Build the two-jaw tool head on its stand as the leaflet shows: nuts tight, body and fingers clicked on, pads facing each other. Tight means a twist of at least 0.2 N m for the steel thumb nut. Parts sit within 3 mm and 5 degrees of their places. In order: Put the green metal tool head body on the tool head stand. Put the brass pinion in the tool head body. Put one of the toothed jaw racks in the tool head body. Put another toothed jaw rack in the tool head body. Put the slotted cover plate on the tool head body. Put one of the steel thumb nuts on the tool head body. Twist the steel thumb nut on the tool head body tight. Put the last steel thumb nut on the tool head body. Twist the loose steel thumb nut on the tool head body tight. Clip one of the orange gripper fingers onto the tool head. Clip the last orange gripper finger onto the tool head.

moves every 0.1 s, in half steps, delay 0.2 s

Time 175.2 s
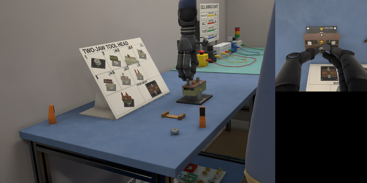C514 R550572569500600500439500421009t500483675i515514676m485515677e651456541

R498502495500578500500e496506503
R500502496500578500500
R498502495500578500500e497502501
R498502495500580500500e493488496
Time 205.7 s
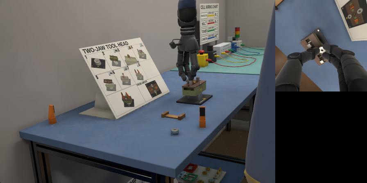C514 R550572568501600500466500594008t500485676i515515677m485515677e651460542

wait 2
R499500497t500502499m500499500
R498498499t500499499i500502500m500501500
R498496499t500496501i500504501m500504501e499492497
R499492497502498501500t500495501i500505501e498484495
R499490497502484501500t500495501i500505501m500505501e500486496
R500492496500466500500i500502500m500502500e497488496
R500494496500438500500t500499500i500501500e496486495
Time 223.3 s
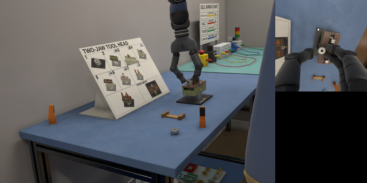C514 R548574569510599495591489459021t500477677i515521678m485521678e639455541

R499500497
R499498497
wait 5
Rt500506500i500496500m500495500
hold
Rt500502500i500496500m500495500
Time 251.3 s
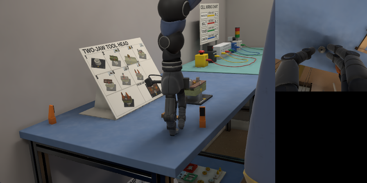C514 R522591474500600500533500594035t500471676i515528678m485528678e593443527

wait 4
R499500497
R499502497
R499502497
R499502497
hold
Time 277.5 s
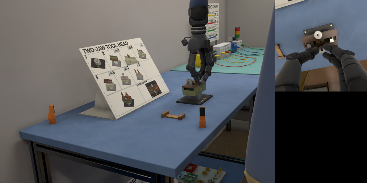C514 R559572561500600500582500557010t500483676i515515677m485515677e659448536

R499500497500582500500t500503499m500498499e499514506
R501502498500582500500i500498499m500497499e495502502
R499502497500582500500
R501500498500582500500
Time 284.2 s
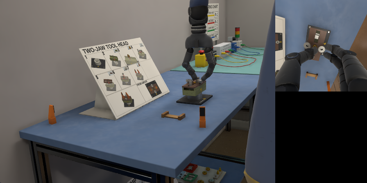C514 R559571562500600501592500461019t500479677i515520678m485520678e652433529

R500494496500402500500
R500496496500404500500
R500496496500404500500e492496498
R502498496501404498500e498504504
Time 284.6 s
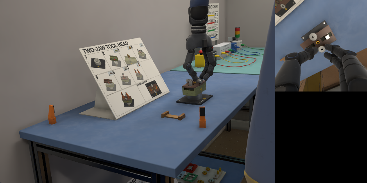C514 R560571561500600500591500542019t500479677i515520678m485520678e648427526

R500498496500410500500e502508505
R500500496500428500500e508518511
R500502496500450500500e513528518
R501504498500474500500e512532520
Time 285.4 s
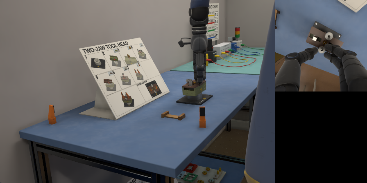C514 R560572561500600500519500598019t500479677i515520678m485520678e651431528

hold
hold
hold
hold
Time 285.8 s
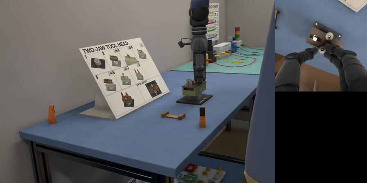C514 R560572561500600500519500598019t500479677i515520678m485520678e651431529

Rt500505500i500495500m500495500
hold
Rt500505500i500495500m500495500
Rt500501499i500499499m500499499
Rt500504498i500497498m500497498
Rt500507497i500495498m500495498
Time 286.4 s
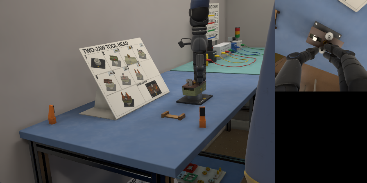C514 R560572561500600500520500598014t500481677i515518678m485518678e651431529

Rt500508497i500494498m500494498
hold
Rt500505498i500496499m500496499
Rt500503499i500497499m500497499
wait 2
R499498497500516500500e508526515
R499500497500534500500e522552527
R498500499500554500500e538584540
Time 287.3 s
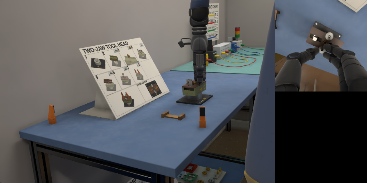C514 R560572561500600500521500598011t500483676i515516678m485517678e651431528

R498500499500572500500m500497499e537594541
R498500499500582500500
R498500499500582500500t500503499
R496500498501582498500i500499500
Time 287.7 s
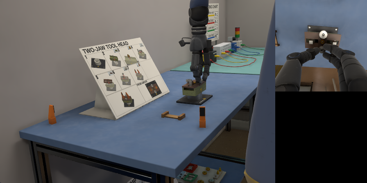C514 R560572561500600500561500580009t500484676i515515677m485516677e658445535

R499500497501582498500
R499500497502582501500
R499500497502584501500e502514505
R501500498500582500500e495502502
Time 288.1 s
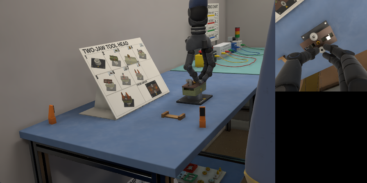C514 R559572561500600500595500530009t500484676i515515677m485515677e660451537

R501500498500582500500
R501500498500582500500e504518506
R501502498500582500500
R501502498500582500500
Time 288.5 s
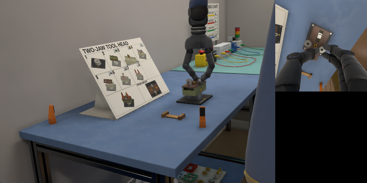C514 R559572562500600501597500477009t500484676i515515677m485515677e660453538

R501502498500582500500e504520506
R501502498500582500500
R502500496500582500500
R502502496500582500500e498508504
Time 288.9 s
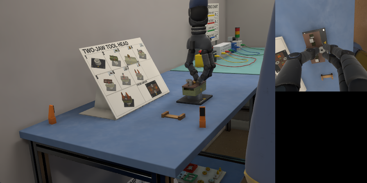C514 R559572562500600501561500421008t500484676i515514677m485514677e661456539

R502502496500582500500e493486496
R500500496500582500500
R500502496500582500500e502514505
R502502496500582500500i500499500
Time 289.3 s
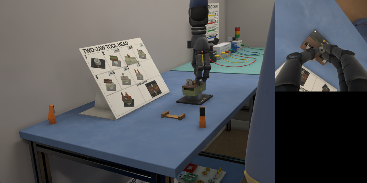C514 R560572563500600501505501400008t500484676i515514677m485514677e662456539

R502502496500582500500e503512504
R500502496500584500500e497490496
R501502494500582500500
R501502494500582500500e503510504
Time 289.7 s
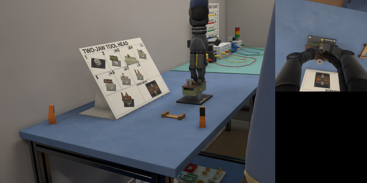C514 R560572563500600501453501412008t500484676i515514677m485514677e662457539

R500502496500582500500
R500502496500582500500
R500502496500582500500e504508502
R498502495500584500500e500500500
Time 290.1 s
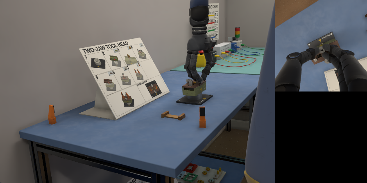C514 R561572562501600501408501462008t500484676i515514677m485514677e662457539

R498502495500582500500
R498502495502580501500e500498500
R498504495502582501500e497486496
R498502495500584500500
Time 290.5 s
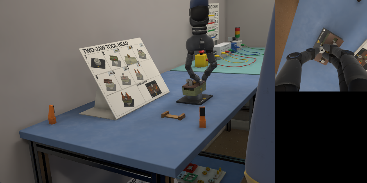C514 R561572562501600500402501521008t500484676i515514677m485514677e662458540

R497502496499582502500e504516505
R497504496501582503500
R497504496502580501500
R497502496500564500500e499518506
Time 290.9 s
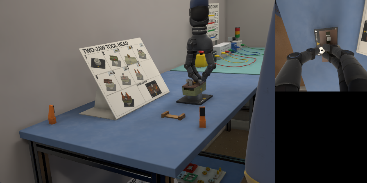C514 R561572561500600500433500574007t500484675i515513677m485515677e662457539

R499504497500544500500
R499502497500524500500
R499502497
hold
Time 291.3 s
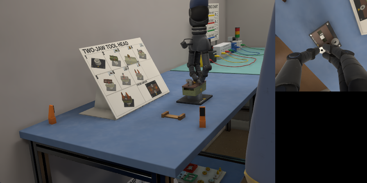C514 R560572561501600500468500595007t500485675i515514677m485515677e663459540

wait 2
R499500497i500501500
R499498497t500499500i500502500m500501500
R499496497t500495501i500505501m500504501
R499494497500498500500t500494501i500506501m500504501
R499492497500484500500t500494501m500504501
R499490497500466500500t500497501e501492498
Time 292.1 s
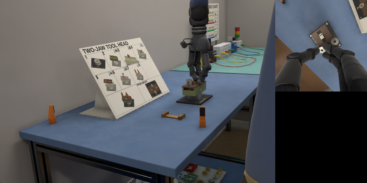C514 R560572561501600500470500595010t500484675i515515677m485516677e663460540

R499492497500440500500e500486496
R499496497500416500500e497488496
R501498498500408500500
R501496498500406500500e496486495
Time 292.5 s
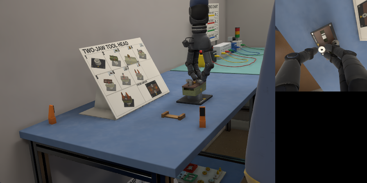C514 R560571561500600500446500584019t500478677i515520678m485519678e663457539

R501498498500406500500
R500496500500406500500e494484495
R500496500501406498500
R498496499500404500500
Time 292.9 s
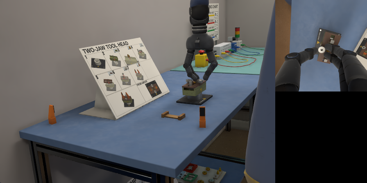C514 R561571561500600500404500529019t500478677i515520678m485520678e662454538

R499498497500406500500e491486495
R500498500500406500500
R498496499500404500500e489482495
R498498499500402500500
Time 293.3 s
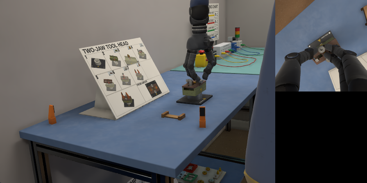C514 R561571562500600500408500460019t500478677i515520678m485520678e661450537

R496496498500402500500e488482494
R497496496500402500500
R497496496500402500500e488480492
R499498497500402500500
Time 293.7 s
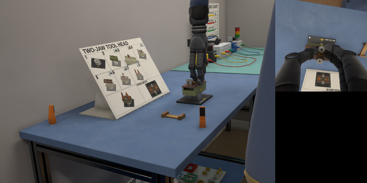C514 R560571562500600500451500413019t500478677i515520678m485520678e658445535

R497496496502400501500e487478491
R497498496500400500500
R497496496500400500500
R499496497500402500500e485478490
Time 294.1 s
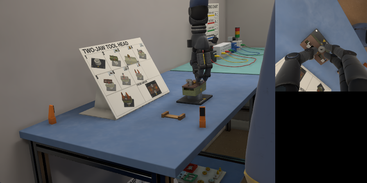C514 R560571562500600500532500405019t500478677i515520678m485520678e656440533

R497496496502400501500
R498496495502400501500
R500496496500402500500e481478488
R500498496500400500500
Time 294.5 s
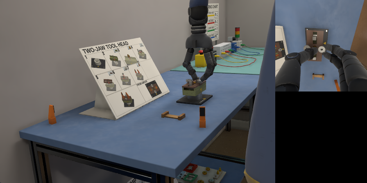C514 R559571562500600500588500452019t500478677i515520678m485520678e653434530

R498496495500402500500
R500496496501402498500e480478487
R500496496501404498500
R500496496500404500500e492496498
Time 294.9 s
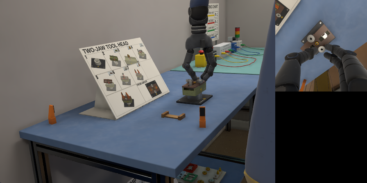C514 R559571561500600500599500516019t500478677i515520678m485520678e649429527

R502498496500404500500e504508506
R502498496500408500500e504510506
R502500496498428499500e506518510
R500502496500450500500e514528516
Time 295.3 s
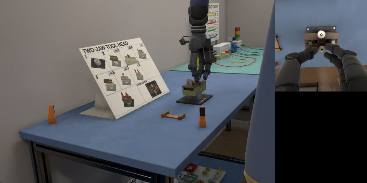C514 R560571561500600501556499583019t500478677i515520678m485520678e647426525

R499504497500476500500e514532521
R499504497500492500500e509528518
Re503520511
hold
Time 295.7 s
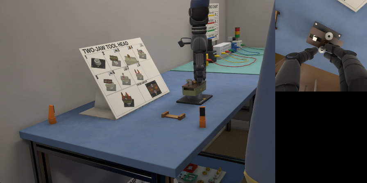C514 R560572561500600500520500598019t500478677i515520678m485520678e650430528

hold
R499496497
hold
hold
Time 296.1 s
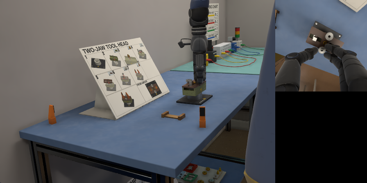C514 R560572561500600500519500598019t500478677i515520678m485520678e651431528

hold
Rt500506500i500495500m500495500
hold
Rm500495500
Rt500502499i500499500m500499500
Rt500505498i500498499m500497499
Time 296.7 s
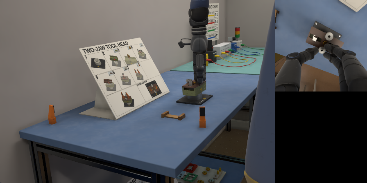C514 R560573561500600500519500598016t500480677i515519678m485518678e651431529

Rt500508497i500496498m500495498
Rt500509496i500494498m500493497
Ri500495498
Rt500507497i500496499m500494498
Rt500505499i500497499m500496499
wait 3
R499500497500516500500e510528516
R499500497500534500500e524552528
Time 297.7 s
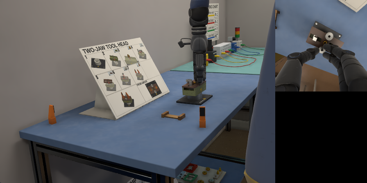C514 R560572561500600500519500598010t500483677i515516677m485516678e651431528

R496500498500556500500e540584541
R498500499502572501500e537594541
R500502500500580500500
R498502499500584500500
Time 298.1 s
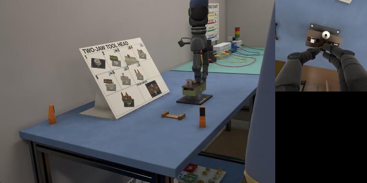C514 R560572561500600500548500588009t500484676i515515677m485516678e656440533

R496502498501584498500
R499502497501582498500
R501502498500582500500e505522507
R501502498502582501500e504514505
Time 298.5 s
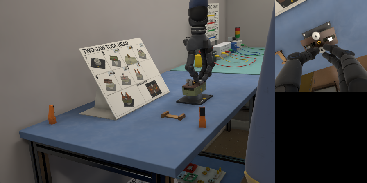C514 R559572561500600500590500544008t500484676i515515677m485515678e659450537

R501502498500582500500e498508504
R501502498500582500500
R501502498500582500500
R501502498500582500500e501520507
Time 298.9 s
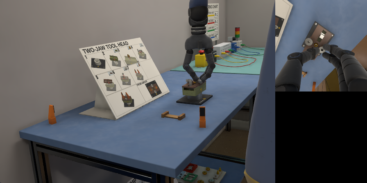C514 R559572562500600500599500485008t500484677i515514677m485515678e660452538

R501502498500584500500
R500502496500582500500
R502502496500582500500e503522508
R502502496500582500500
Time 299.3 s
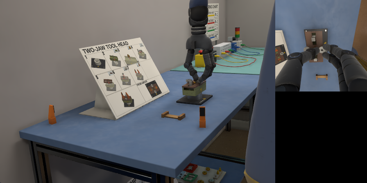C514 R559572562500600500577500436008t500484677i515514677m485515678e661455539

R500502496500584500500e498510504
R500502496500582500500e493488496
R500502496500582500500
R500502496500582500500e500512504
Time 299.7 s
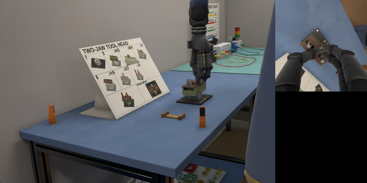C514 R560572563500600501519501402008t500484677i515514677m485514677e662457540

R500504496500582500500
R500504496500582500500e500514504
R500502496500582500500e499492497
R501502494500582500500e496494498
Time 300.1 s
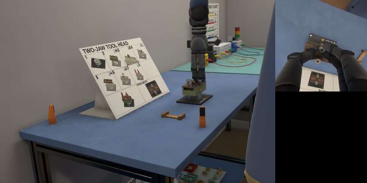C514 R560572563500600501460501408008t500484677i515514677m485514677e662457539

R501504494500582500500
R500504496499582502500e504520506
R498504495499582502500
R498502495500582500500e503510504
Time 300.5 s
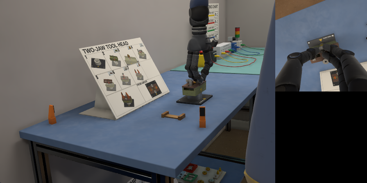C514 R561572562501600501419501442008t500484677i515514677m485514677e662457539

R498502495500584500500e499506502
R498502495500582500500
R498502495500582500500e498496499
R498504495500582500500e497486496
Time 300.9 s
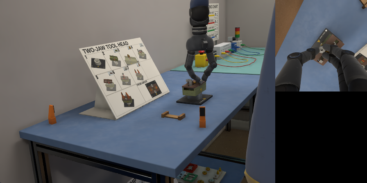C514 R561572562501600501400501500008t500484677i515514677m485514677e662457539

R496502494502582501500
R496502495502582501500e504518506
R497504496499582502500
R497504496499580502500e504520506
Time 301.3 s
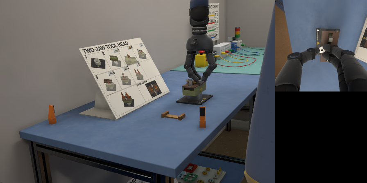C514 R561572561501600501422500563008t500484677i515514677m485514677e662456539

R497504496500564500500
R497502496500544500500
R497502496502524501500
hold
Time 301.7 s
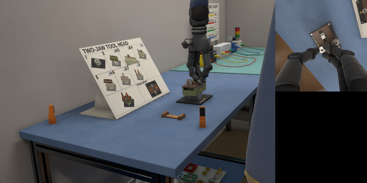C514 R561572561501600500463500593008t500484677i515514677m485514677e662459540

R497502496500502500500
hold
hold
R499500497t500502499i500499500m500499500
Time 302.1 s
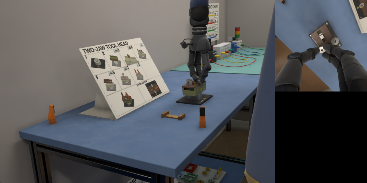C514 R560572561501600500470500595008t500484676i515514677m485515677e663460540

R499498497t500499500i500500501m500499500
R499496497t500498500i500502500m500502500
R498494499500498500500t500497500i500503500m500503500
R499492497500484500500t500497500i500504500m500504500
R499492497500466500500i500502500e499492497
R499492497500440500500t500498500i500501500e497488496
R499494497500418500500t500498500i500501500m500501500e497488496
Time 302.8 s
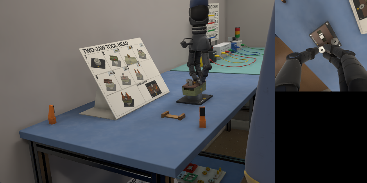C514 R560572561501600500465500594013t500481676i515517677m485517678e663459540

R501498498500408500500m500501500
R501498498500404500500i500502501e496486495
R501498498500404500500
R498496499500404500500
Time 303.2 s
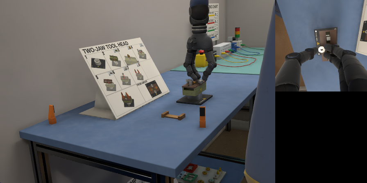C514 R561571561500600500421500561017t500479677i515518677m485519678e662456539

R500498500501406498500e491484495
R498498499500406500500
R497496496500406500500e492484494
R501496498500406500500
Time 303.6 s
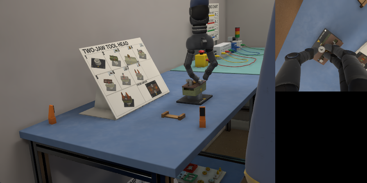C514 R561571562501600500400501494018t500479677i515519678m485519678e661452538

R498496499500404500500e492482494
R498498499500404500500
R496496498501402498500e488480494
R497496496501400498500
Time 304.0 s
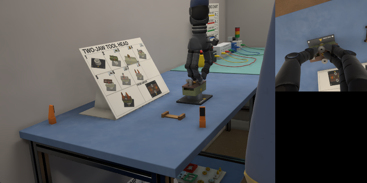C514 R560571562500600500429500430018t500479677i515520678m485519678e660448536

R497496496500400500500e488480492
R499498497500402500500
R499496497500400500500e488478492
R497498496500400500500
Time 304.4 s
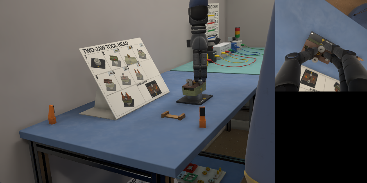C514 R560571562501600500494500400018t500479677i515520678m485519678e657443534

R496496495500402500500e487480491
R499496497500402500500
R497496496500402500500e485478490
R500496496500400500500
